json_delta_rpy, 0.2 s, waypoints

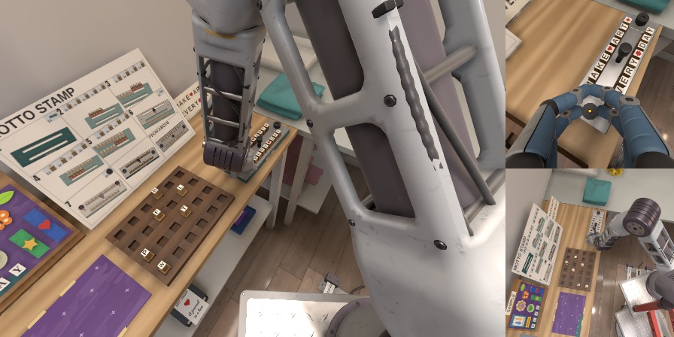R 729 253 30, 57 0 -82, 0 -100 0, 0, tips 19 -5 145, 18 6 145, -18 18 146, -18 -18 146. Base. Head 2 52. Camera 278 193 578, 61 2 -79, 4 -100 0

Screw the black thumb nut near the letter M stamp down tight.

{"arm": {"position": {"x": -0.4, "y": -0.2, "z": -1.8}, "rotation": {"roll": 0.0, "pitch": 0.0, "yaw": -0.5}, "thumb": {"thumb_x": 0.0, "thumb_y": 20.9, "thumb_z": -13.1}, "index": {"index_x": 0.0, "index_y": -30.9, "index_z": -21.0}, "middle": {"middle_x": 0.0, "middle_y": -33.1, "middle_z": -17.5}, "ring": {"ring_x": 0.0, "ring_y": 32.5, "ring_z": -16.5}}, "head": {"pan": 0.1, "tilt": 0.0}}
